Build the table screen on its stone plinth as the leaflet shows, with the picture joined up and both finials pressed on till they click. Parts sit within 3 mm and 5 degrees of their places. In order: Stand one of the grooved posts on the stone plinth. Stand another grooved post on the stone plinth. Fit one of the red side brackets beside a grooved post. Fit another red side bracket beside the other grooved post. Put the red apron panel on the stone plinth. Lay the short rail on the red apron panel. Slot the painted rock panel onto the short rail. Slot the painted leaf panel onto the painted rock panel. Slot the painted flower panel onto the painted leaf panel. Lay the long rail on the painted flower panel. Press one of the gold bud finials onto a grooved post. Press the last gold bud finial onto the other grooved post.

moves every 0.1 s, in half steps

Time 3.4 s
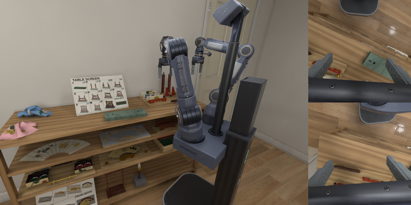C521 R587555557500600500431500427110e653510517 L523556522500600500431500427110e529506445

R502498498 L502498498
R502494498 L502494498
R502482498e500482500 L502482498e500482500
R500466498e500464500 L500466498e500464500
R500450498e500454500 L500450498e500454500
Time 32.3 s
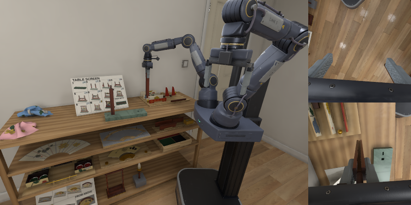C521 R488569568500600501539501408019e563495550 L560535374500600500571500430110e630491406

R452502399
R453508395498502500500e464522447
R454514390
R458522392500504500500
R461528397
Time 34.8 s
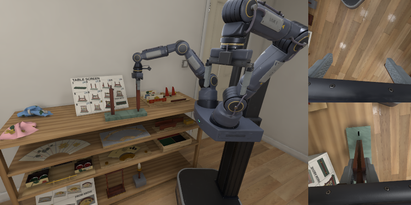C521 R473584532500600500536500407019e549506532 L560536374500600500571500430110e630491406

R505504503
R503504504
R500506502
R500508502
R502510502
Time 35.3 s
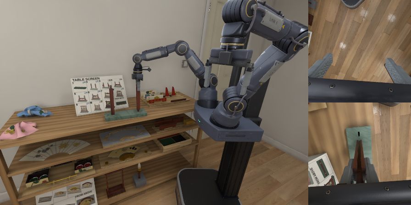C521 R473586532500600500536500407019e548506532 L560536374500600500571500430110e630491406

R504510501
R502510502500502500500
R502510502
R502510502
R502510502
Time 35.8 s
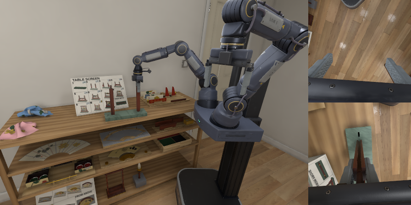C521 R473589532500600500535500406019e548507532 L560536374500600500571500430110e630491406

R502508502500500500515
hold
hold
hold
R502500502
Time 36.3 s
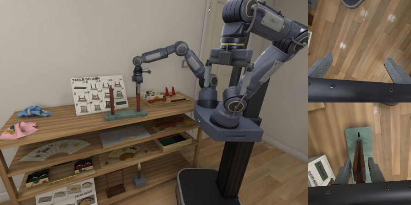C521 R473590532500600500535500406034e547507531 L560536374500600500571500430110e630491406

hold
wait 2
R502476502
R502450502
R501422504
R501410504
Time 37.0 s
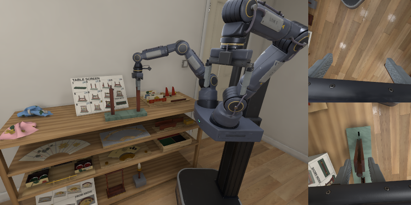C521 R473581532500600500535500406034e549505532 L560536374500600500571500430110e630491406

R503414506e513490502
R510430512
R523456539498498502500
R536472567499498504491
R550492589499498504500
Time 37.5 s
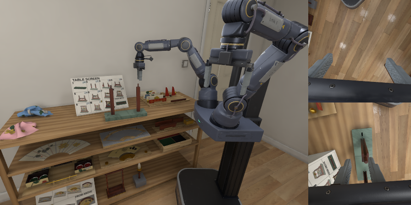C521 R476566539498600499536500407034e555500536 L560536374500600500571500430110e630491406

R558504597499498504500
R556514598497498505500
R553520592497498507500
R554524596497498507500e542480541
R555526594497498507500
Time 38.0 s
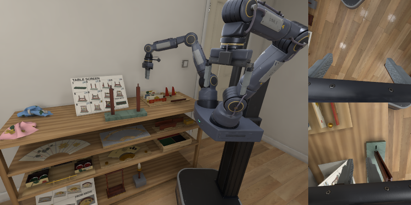C521 R490570563493600497538500408025e568492549 L560535374500600500571500430110e630491406

R555528594497500507500
R558534595497498509500
R560534595497498509500
R559534593497498509500
R558532587497498509500
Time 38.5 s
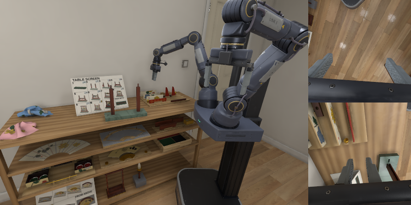C521 R503578587486599494539500408025e577490561 L560535375500600500571500430110e630491406

R560534585497498509500
R562540584495498509500
R566544588496498511500
R568542585496498511500
R568538583496498511500
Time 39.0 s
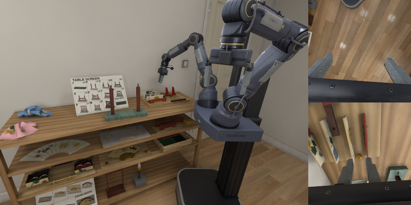C521 R519589609478597490541500409025e582491570 L560535375500600500571500430110e630491406

R567538581496498511500
R567538579496498511500
R568538575496496513500
R572542574494496513500
R573540568494498513500e493536550
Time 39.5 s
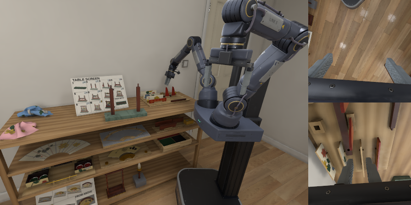C521 R536599629469594484544500410025e581497582 L560535375500600500571500430110e630491406

R567532559496498511500
R554522543497498509500
R535510526497498507500
R516504511
hold
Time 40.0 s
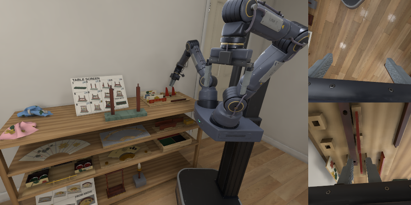C521 R547604639462591481545500411025e581503590 L560535375500600500571500430110e630491406

hold
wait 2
R502498498
R501498496
hold
hold
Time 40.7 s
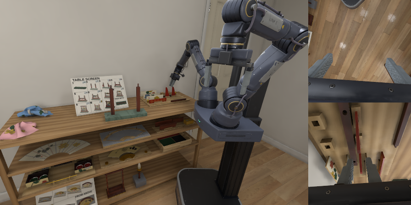C521 R547604639463591481545500411025e581503589 L560535375500600500571500430110e630491406

hold
R491518495
R480538491
R475556486500502500500
R475558486
R479552485
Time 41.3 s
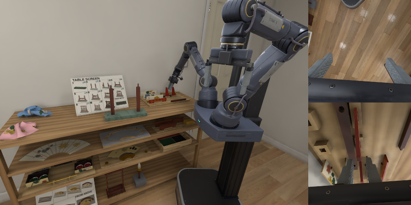C521 R543614637463591481544500410025e577507592 L560535375500600500571500430110e630491406

R483542487
R490528492
R495518495
hold
hold
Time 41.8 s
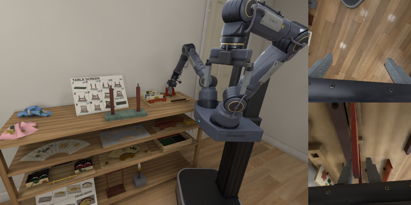C521 R540621635462591481544500410025e574510594 L560535375500600500571500430110e630491406

R502498500
R502498500500500500475
hold
hold
hold
hold
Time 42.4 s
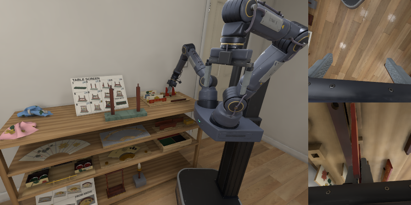C521 R540621635463591481544500410006e574510594 L560535375500600500571500430110e630491406

hold
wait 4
R502484500
R502466498
R501452494
R497450484
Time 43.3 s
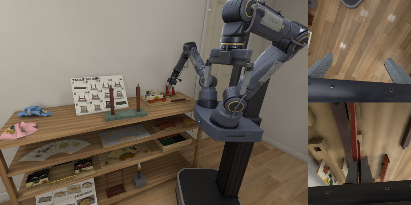C521 R540614634462591481544500410005e576507592 L560535375500600500571500430110e630491406

R484452458e513460459
R471458428500502500500
R461470405
R457480398500502500500
R455490394500502500500
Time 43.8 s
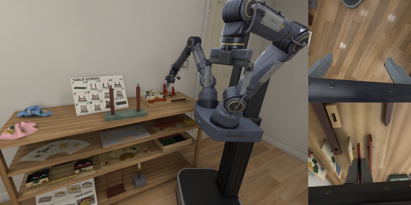C521 R531606614462591482543500409005e581497580 L560535375500600500571500430110e630491406

R452496393
R449500395500502498500
R445504396
R443502398500502500500
R443502398e478492465
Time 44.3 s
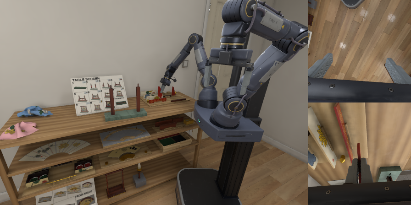C521 R518607588463591483541500409005e582493572 L560535375500600500571500430110e630491406

R443498398500504500500
R442500401
R442504401500502502500
R442508401498502502500
R442510401498504502500
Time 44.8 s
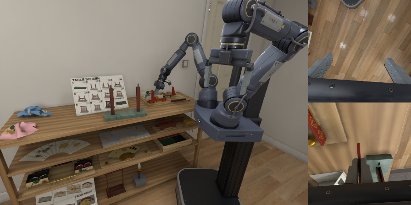C521 R502608562462591484538500408005e572492562 L560535375500600500571500430110e630491406

R440512401
R440514403500502502500
R437514408500502502500
R440516423
R450518448498502500500
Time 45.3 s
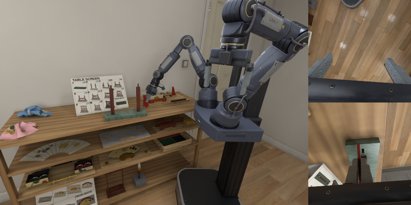C521 R487613539461591485537501407005e559497546 L560536374500600500571500430110e630491406

R466516471e468522467
R481512487
R493508495500500502500
R498506498
hold
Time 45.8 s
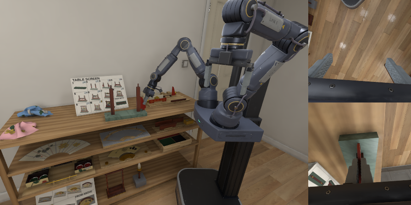C521 R483616536461591485536500407005e554501541 L560535374500600500571500430110e630491406

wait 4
R503498504
R503498506
hold
hold
hold
R502500498
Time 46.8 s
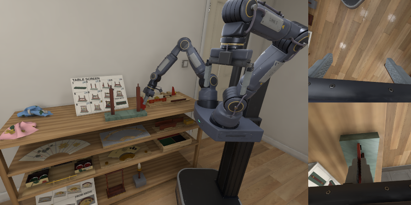C521 R483616537461591485536500407005e554501541 L560535374500600500571500430110e630491406

R499500496
R497500494
R497500494
R497500496500502502500
R496498501
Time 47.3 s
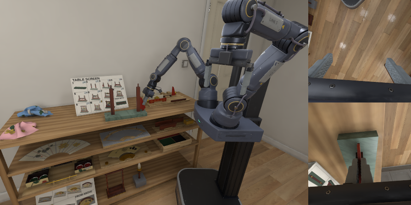C521 R482616535460591486535501406005e554501540 L560536374500600500571500430110e630491406

R498498502500500500500
R499498504
R498500502
R496500499
R495502497
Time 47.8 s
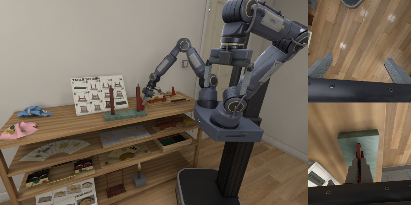C521 R481616535460591485535500406005e553502540 L560535374500600500571500430110e630491406

R498506498
R500510502
R502510502
R502510500
R504512501
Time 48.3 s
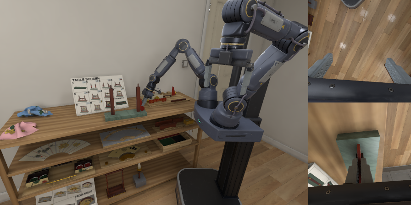C521 R480619535460591486535500406005e551503540 L560535374500600500571500430110e630491406

R504512501
R504510501
R504508499500500500514
hold
hold
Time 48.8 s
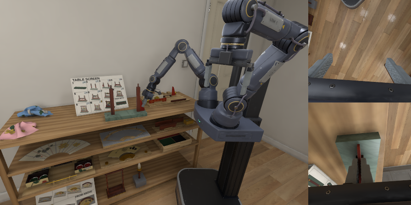C521 R480620535460590486535501406005e550504542 L560535374500600500571500430110e630491406

hold
hold
hold
hold
hold
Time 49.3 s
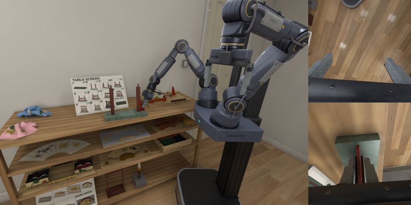C521 R481621535460591486535501406019e550504541 L560535374500600500571500430110e630491406

hold
hold
hold
R513478504
R524456508
R532434510
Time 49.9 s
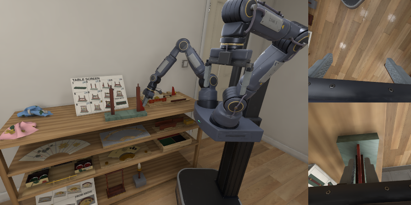C521 R483617535460591485535501406019e554501541 L560536374500600500571500430110e630491406

R535432516500500500506
R539442538
R546458563500498498500
R552472586501498496500
R554480598
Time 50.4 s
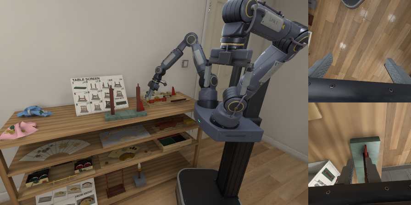C521 R493604547461591485536500407025e568492548 L560536374500600500571500430110e630491406

R557486602501500496500
R559488605503498493500e536490542
R559490603503498493500
R556492598503498493500
R559496601
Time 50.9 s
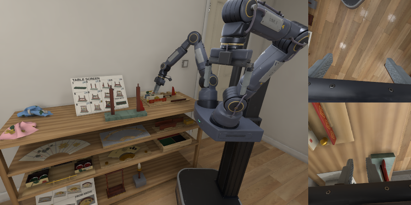C521 R507601573466593487537500407025e577490560 L560535374500600500571500430110e630491406

R558496597501498496500
R560496595501498496500
R564494596
R564496596502498498500
R560496595500498500500
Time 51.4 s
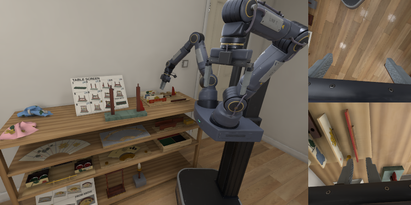C521 R522600598468594487539500408025e583490569 L560535375500600500571500430110e630491406

R557496593498496502500e498512525
R559492593
R564492594499498504500
R567494592499498506500
R571498593499498506500
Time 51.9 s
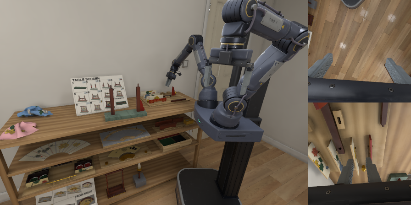C521 R537599622466593485541500409025e583494576 L560535375500600500571500430110e630491406

R573500591499498504500
R574502582497496505500
R579506577
R578514563499498504500
R576520551500498502500
